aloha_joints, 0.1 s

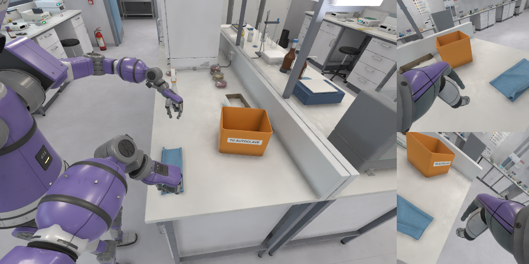R joints 99 51 -95 127 -130 79 -98, 433 -127 166, -2 0 -100, 100 0 -2, 10, tips 15 29 124, 15 66 125, 7 43 75, -10 40 66. L joints 48 74 -45 98 94 -46 3, 460 311 112, -8 -33 -94, -97 26 0, 11, tips 15 -28 124, 15 -66 126, 7 -44 74, -10 -40 66. Torso joints 523. Camera 474 -427 673, 11 73 -68, 99 -13 2
[0.841, 1.285, -0.793, 1.714, 1.639, -0.807, 0.058, 0.12, 0.015, -0.028, 0.124, 0.015, -0.066, 0.126, 0.007, -0.044, 0.074, -0.010, -0.040, 0.066, 1.732, 0.885, -1.653, 2.221, -2.274, 1.374, -1.715, 0.11, 0.015, 0.029, 0.124, 0.015, 0.066, 0.125, 0.007, 0.043, 0.075, -0.010, 0.040, 0.066, 0.523]

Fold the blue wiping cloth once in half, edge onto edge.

[0.833, 1.291, -0.803, 1.757, 1.589, -0.783, 0.131, 0.14, 0.015, -0.026, 0.124, 0.015, -0.068, 0.126, 0.006, -0.044, 0.074, -0.010, -0.040, 0.067, 1.732, 0.885, -1.653, 2.221, -2.275, 1.374, -1.715, 0.11, 0.015, 0.029, 0.124, 0.015, 0.065, 0.125, 0.007, 0.043, 0.075, -0.010, 0.040, 0.065, 0.523]
